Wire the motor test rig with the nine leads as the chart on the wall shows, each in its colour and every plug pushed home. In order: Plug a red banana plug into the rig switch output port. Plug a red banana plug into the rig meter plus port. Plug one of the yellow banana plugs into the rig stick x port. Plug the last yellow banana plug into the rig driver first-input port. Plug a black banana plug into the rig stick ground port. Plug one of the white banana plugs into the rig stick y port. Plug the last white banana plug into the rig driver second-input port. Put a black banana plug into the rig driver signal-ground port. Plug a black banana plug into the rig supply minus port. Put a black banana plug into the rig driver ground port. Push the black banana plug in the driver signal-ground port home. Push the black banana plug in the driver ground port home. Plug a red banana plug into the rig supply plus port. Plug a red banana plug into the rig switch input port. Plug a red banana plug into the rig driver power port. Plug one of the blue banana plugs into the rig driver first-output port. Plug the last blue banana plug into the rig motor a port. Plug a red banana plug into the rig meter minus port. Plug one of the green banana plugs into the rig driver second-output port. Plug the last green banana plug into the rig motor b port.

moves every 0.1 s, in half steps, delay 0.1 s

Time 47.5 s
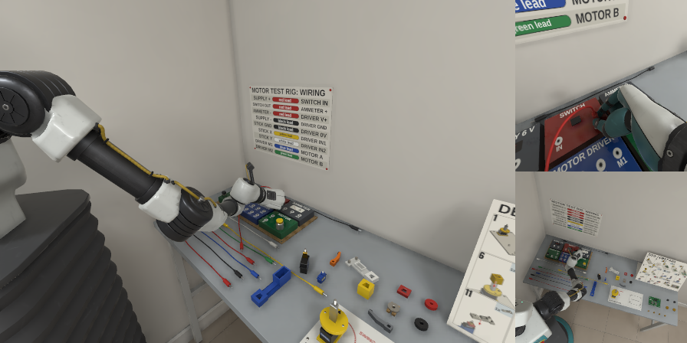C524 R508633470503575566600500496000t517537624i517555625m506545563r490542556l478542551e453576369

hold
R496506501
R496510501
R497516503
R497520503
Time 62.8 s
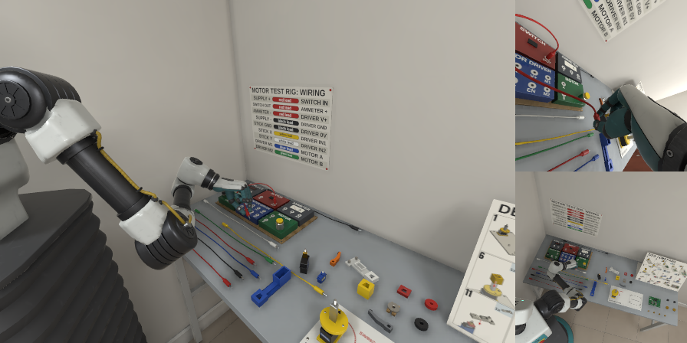C524 R483613428535591477593469519000t514535624i516557626m506544566r490542559l479541554e447581354

R553480550542500502500
R555482549542500502500t501507498i501493498
R555482549541500503500t501508498i501492498
R555482549542500505500t502509498m500500499r500501499l500501499
R555482549542500507500t502510498i502491497m500500498r500501498
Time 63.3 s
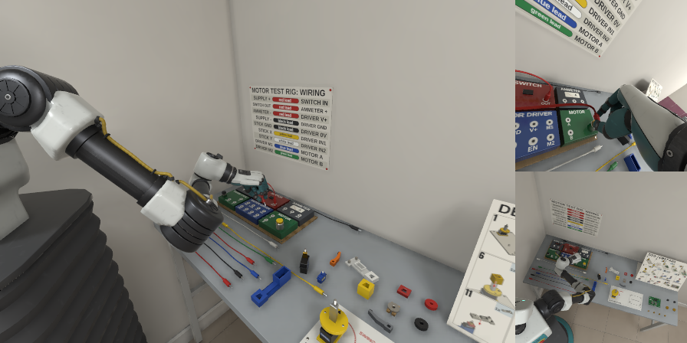C524 R499608442533594513594466506000t514535624i516556626m507544568r490541560l479540554e465567354

R555484549542500510500t502511497i502490496m500500497l500501498
R553488547540500511500m500500497r500501498
R552496545540498514500t501510497r500501498l500501498
R547510539538498518500m500501498
R540526534535496521500
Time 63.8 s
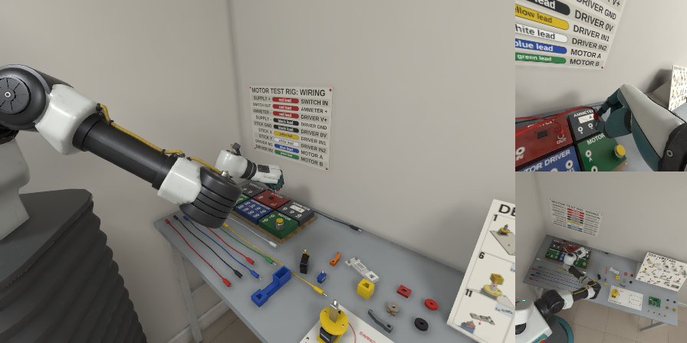C524 R511606454525588541596474497000t515535625i516556626m507544564r490543557l478541552e472558355

R530542525533496525500
R520558515530496527500
R511564504523496525500
R503564497514498517500
R499548498506500511500
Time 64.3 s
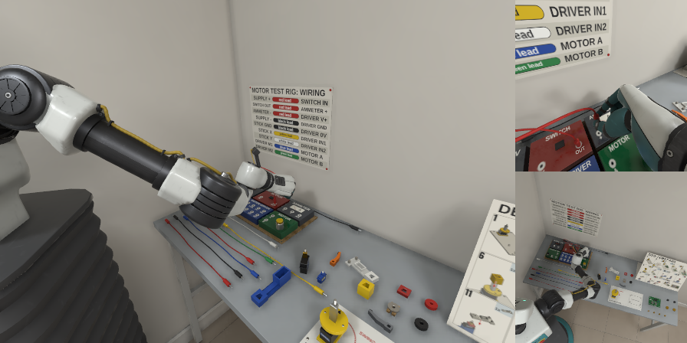C524 R518617460507577563600495495000t514535625i516556626m507545563r490543556l478542551e471560356

R496526498t502509497i501491497
Rt502508498i501492498m500499501
Rt502506499i501495499m500499502r500499501l501499502
Rm500499503r500499502
Rt501506498m500500503r500499503l501499503
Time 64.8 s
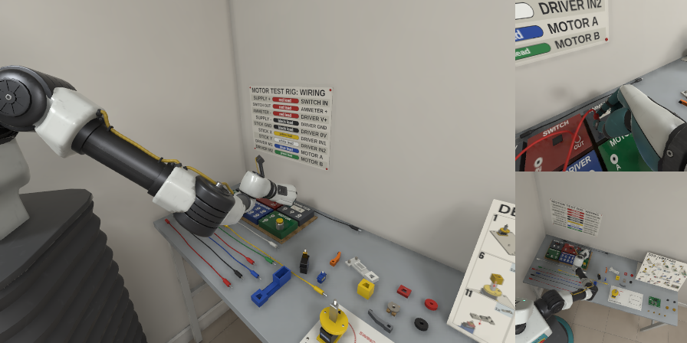C524 R518624460503576565600500495000t515535625i516557626m507544564r490543557l478542551e467564356

Ri500494498m500500503
hold
hold
hold
hold
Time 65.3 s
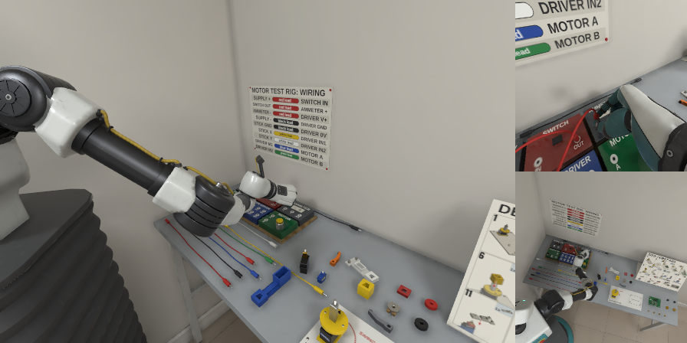C524 R518624460503576565600500495000t515535624i516557626m507544568r490542560l479541554e467564356

hold
R498506501
R500516500502498499500t501508498i501493498
R500520500
R497516500m500500499
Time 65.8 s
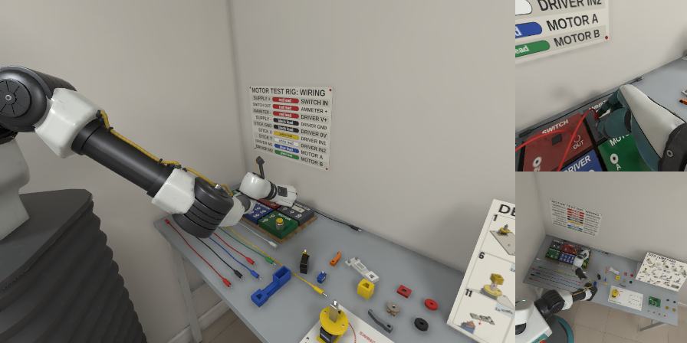C524 R518626460503575566600500496000t515535624i516557626m507544568r490542560l479541554e466565357

R497512500i501492497r500500499l500500499
R497508500
R498506501
R497506500
hold
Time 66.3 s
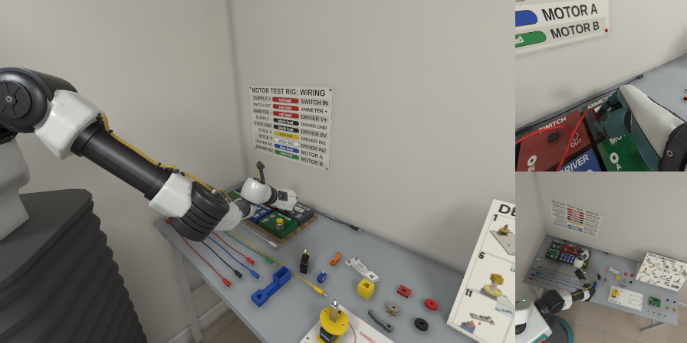C524 R518629460503575566600499496000t515535625i516556626m507544567r490542559l479541553e464568358

R499502498t501509497i501493498m500500499
Rt501510497i501492498m500500498r500501499l500500499
Rt501511497i502490497r499501498l500501499
Rt501511497i502488496m500500498l500501498
R497502500t501515495i503484494
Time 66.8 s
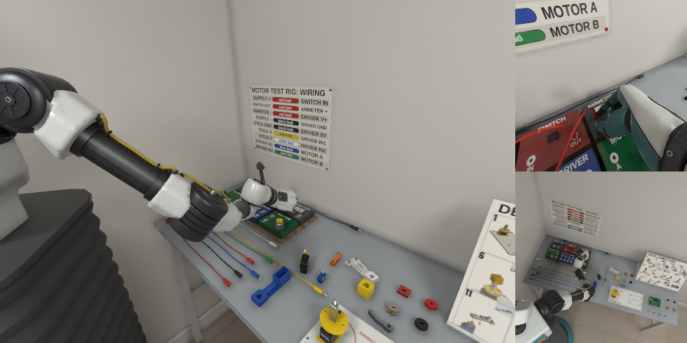C524 R518630460503575566600499496000t515536624i516556626m507544565r490543558l478541552e463568359

R497504500t502524490i504476489
R497508500t503531485i506469484
R497514500m500500499
R497518500r500501499
R497516500
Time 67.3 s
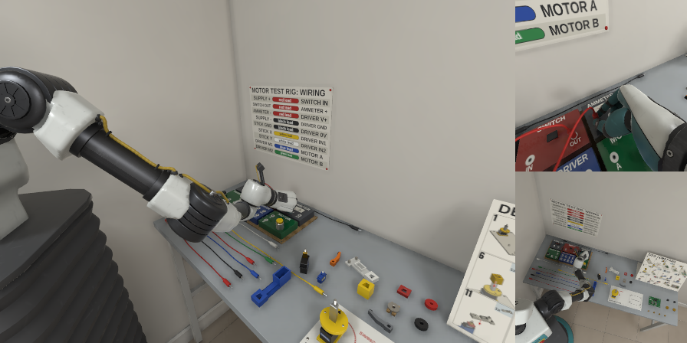C524 R518631460503575566600499496000t515538624i516556626m507544564r490543557l478542551e462569359

R497520500
R497522500
R497524500
R498524501
hold
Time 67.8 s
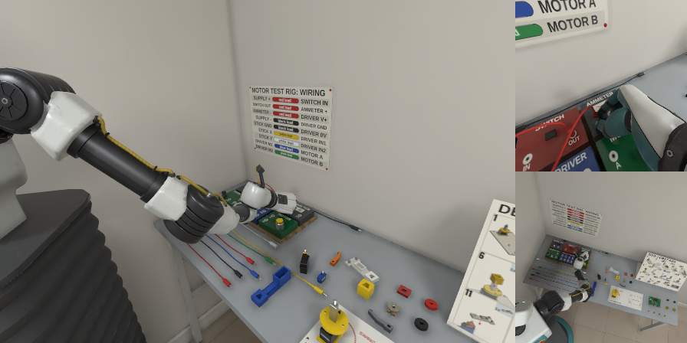C524 R518632460503575566600499496000t517538624i516556626m507545563r490543556l478542551e461570360

Rt503527487m500501499
Rt502522490i505476487
Rt502523489i505475486
Rt502520491i504479489m500499501r500499501l500500501
R497502505t500507498i501492496m500501504r500498504
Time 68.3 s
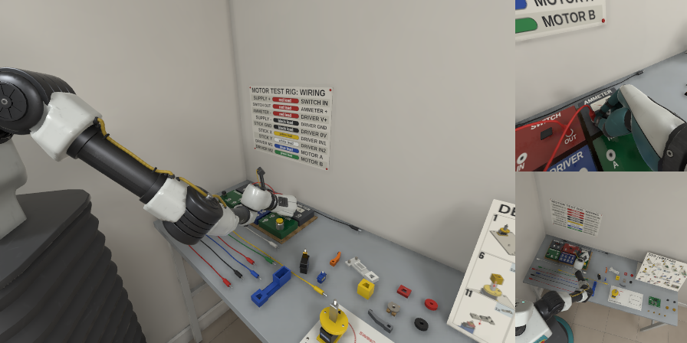C524 R518634459503575566600499496000t516543622i517551624m507545563r490543556l478542551e460571360

R497498503t499493502i499506501m500500505r500500504l501498505
R498496501t499485502i498514501m500499508r500499504l500499503
Rt499485502l501497504
R495490507t500484502i499512500m499500503r500500503l501498503
R496480511t499489501i499508500m499500502r500500502l501499503
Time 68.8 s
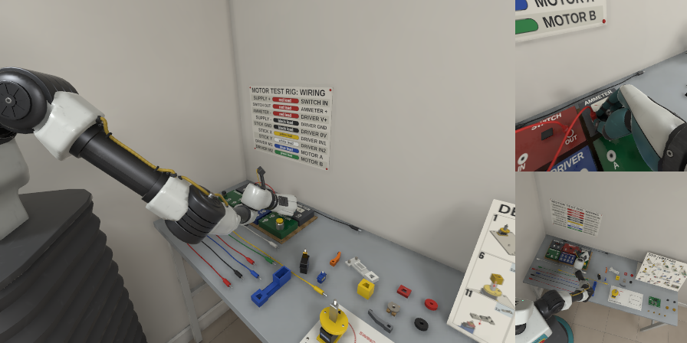C524 R518633459503575566600499496004t516533623i515561625m507544571r490541561l478540555e461570359

R497478512r500500502
Rt500501500i500501500r500500502
Ri500499500m500499501r500500502l500500501
Ri500498500r500499501
Rt500502500m500500501r500499501
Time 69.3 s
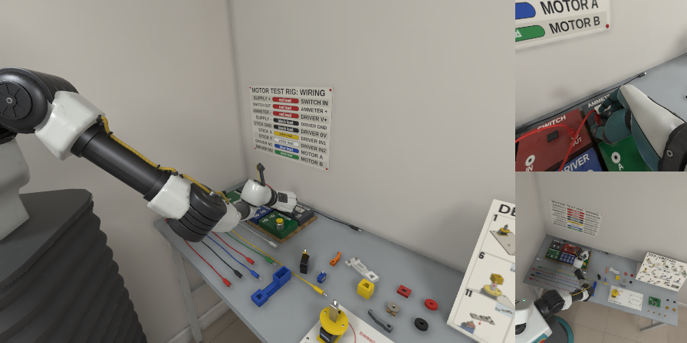C524 R518631461503575566600499496015t515526624i515568625m506544573r490541565l479539559e462569360

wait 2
R497496500498500501500t500502500i500498500
Rt500505500i500496500
Ri500495500
Rt500504500i500495500
Rt500504500i501495500
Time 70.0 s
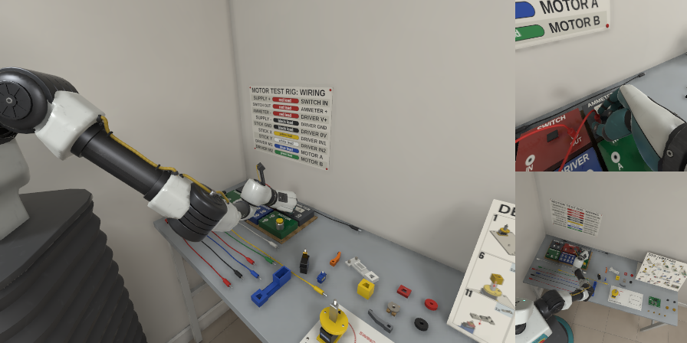C524 R518631461502576565600500496008t515531624i515564625m506544574r490540566l478538559e462569360

Rt500504500i501495500
Rt500504500i501495500
Rt500499500i500495500
Rt500506498i500494498
R499498498t502518493i503483493m500500497r500500498l501501498
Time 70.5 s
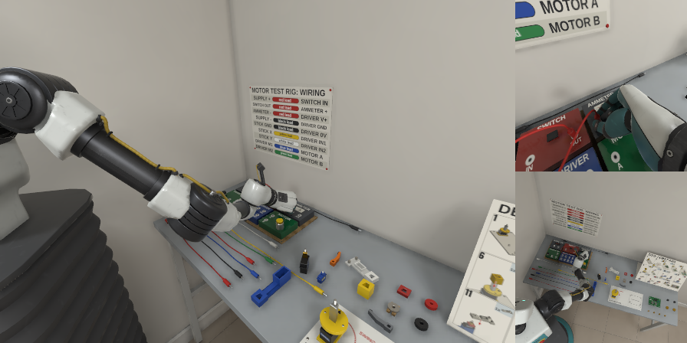C524 R518631461502576565600500496002t515534625i516558626m506544574r490540566l478538559e462569360

R499500498t503530487i505475487r500500497
R499504498t504531486i506473485m500500497l501501497
R497508500t503527488i504475487m500500497r500500497
R497514500t503523491i504480491m500500497r500500497l501500498
R499518498t502526489i504477489m500500497l500500498
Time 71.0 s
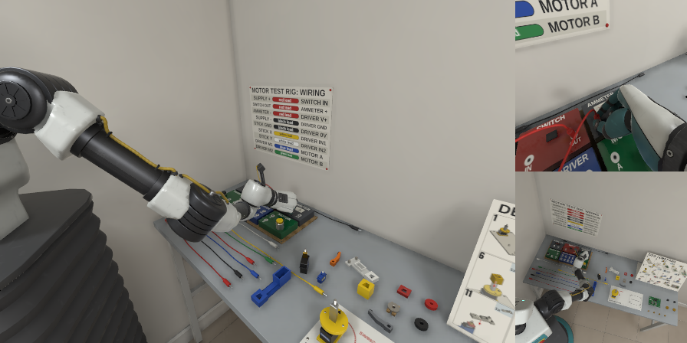C524 R518631461502575566600500496000t516536624i516555625m506544571r490541562l479540556e462569360

R499522498498502501500t502529487i505475487m500500497r500500497l500500498
R499524498t502530486i505473486m500500497l500500498
R497526500m500500497r500501497l500501498
Rt502529487m500500497l500501498
Rm500500497r500501498
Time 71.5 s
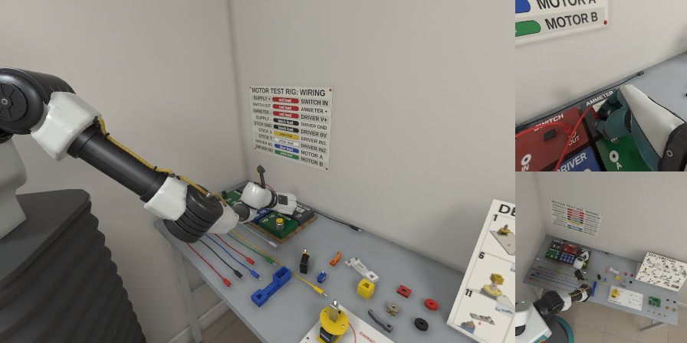C524 R518633460503575566600500496000t517536624i517555625m506544566r490541559l479540553e461571361

hold
Rm500501499r500501499l500501499
hold
R498510504
R500504503
R500500503
hold
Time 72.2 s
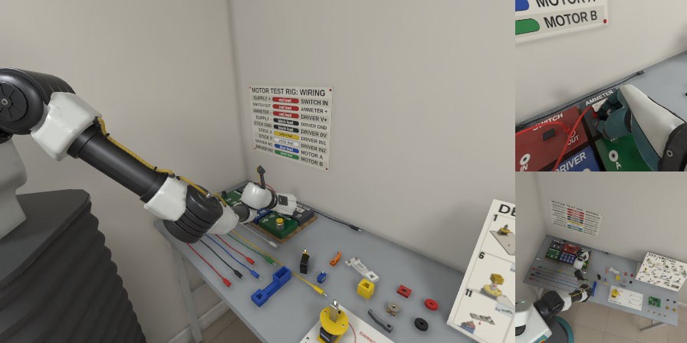C524 R518633460503575566600500496000t517536624i517554624m506545563r490542556l478542551e461570361

R497504503
R497508503
R497514503
R498518504
R498518504
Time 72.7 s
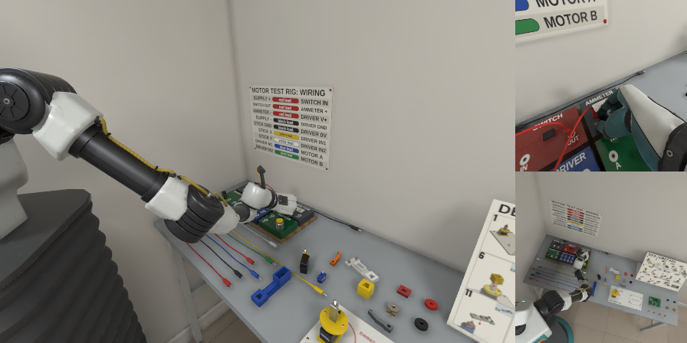C524 R518633460503575566600500496000t517537624i517554624m506545563r490542556l478542551e461571361

R498518504
hold
hold
R498504501t501515494i502486494
R498494501t501500500i500500501
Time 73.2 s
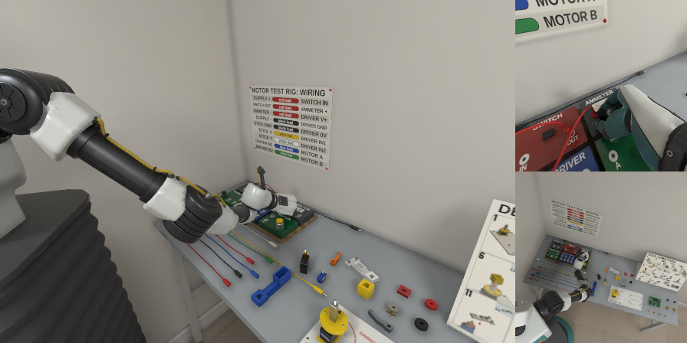C524 R518633460503575566600500496000t517536624i517555624m506545563r490542556l478542551e460571361

R498492501t500498500i500502500
R497490500t500497500i499504500
R494478489500498497500t500491500i499511500m500500502r500499502l500499501
R493464475501498494500t499489500i498513500m500498506r500499504l501497503
R478452456500504490500t499492500m500499504l501498505
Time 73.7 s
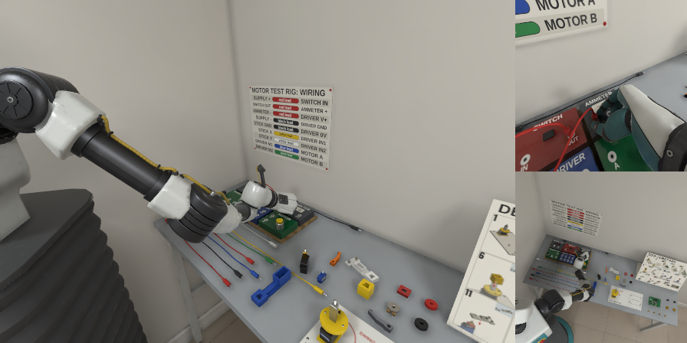C524 R518630458503576565600499497013t516527624i516565625m506545565r490541558l478540552e464567356

R459454443498510491500t499497500i499504500m500499507r500499506
R436466433498516491500m500500505l500500502
R425482432499518496500m500500505r500499505l500501503
R415496432500518497500r500500502
R413502437501518502500m500500502r500500502l500500502
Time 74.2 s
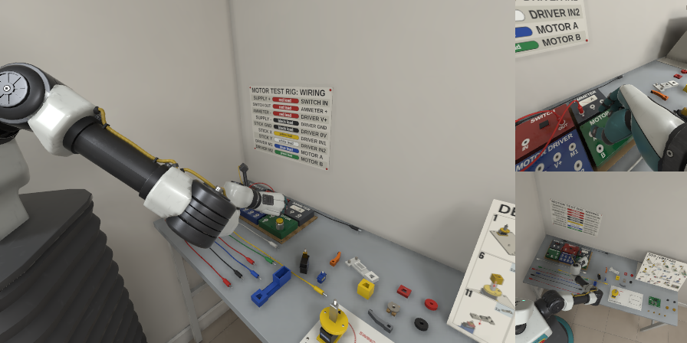C524 R504624442515576564599493485018t516523624i515569625m506544573r490540565l479540558e468560341

R411508438503518503500l500500501
R413510439502518506500
R415510440503516507500l500500501
R422508445502512509500
R435506455501506507500
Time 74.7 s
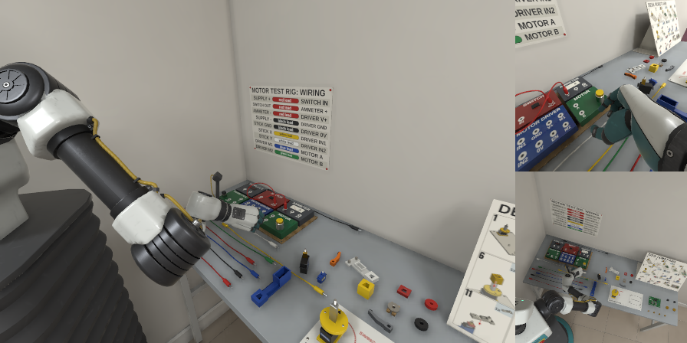C524 R486626429520575563596497472018t516523624i515569625m506543574r490540566l478540559e459567331

R451504468499502506500
R473502483
R488500494
hold
hold
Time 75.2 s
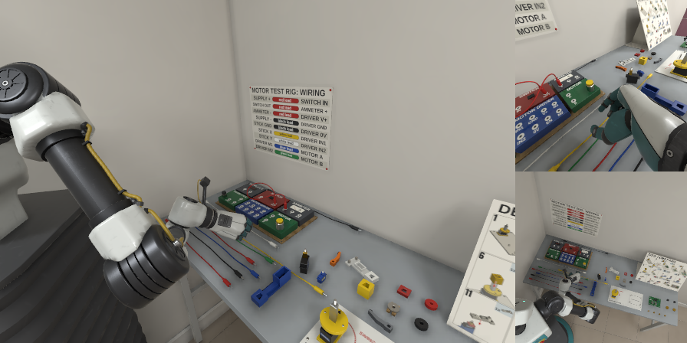C524 R478627423519576562595500470018t516523624i515569625m506543574r490540566l478540559e451570324

hold
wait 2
R488484514499494498500
R479474528496488498500
R473476537487480497500
R473488537481474495500
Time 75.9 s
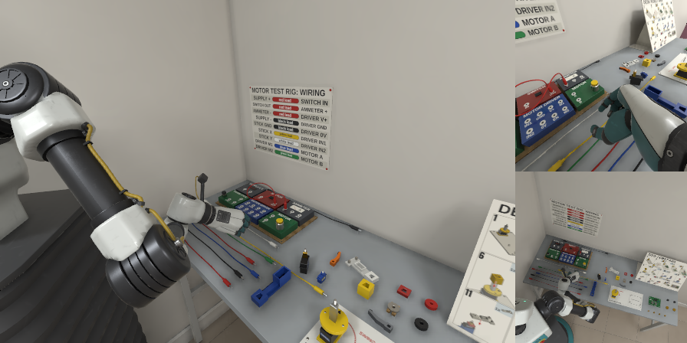C524 R475624426516577562597499475018t515524624i515569625m506543574r490540566l478540559e451570325

R476496534475468494500
R478500530475468494500
R481498531474466493500
R480500529474466493500
R480500529475466494500
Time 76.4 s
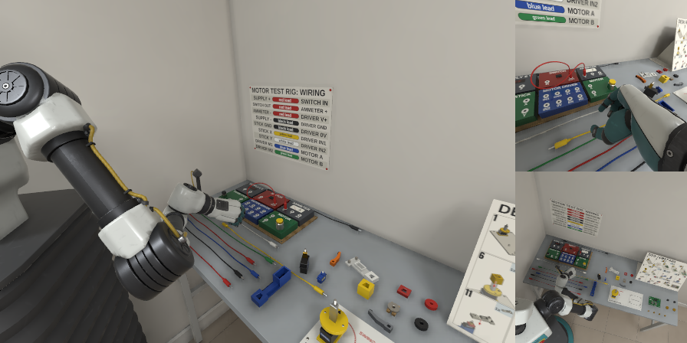C524 R470624433506588548600492502018t515524624i515569625m506543574r490540566l478540559e451572330

R480502529475468494500
R481500531477466493500
R478502530477466493500
R478502530478466495500
R478504530478466495500
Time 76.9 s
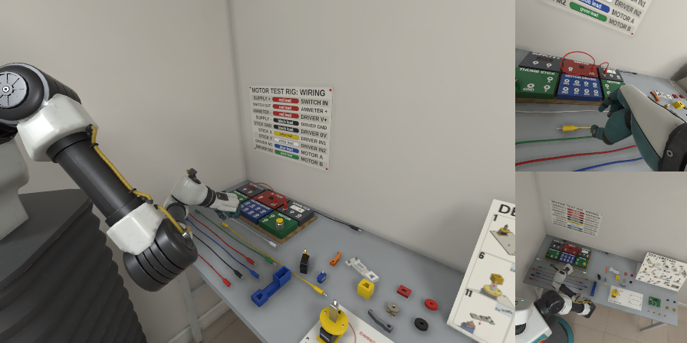C524 R465625439499595530594491532018t515524624i515569625m506543574r490540566l478540559e451575336

R480504529478464495500
R478504530478464495500
R475508533479464496500
R474512534480466498500
R474524534487474503500
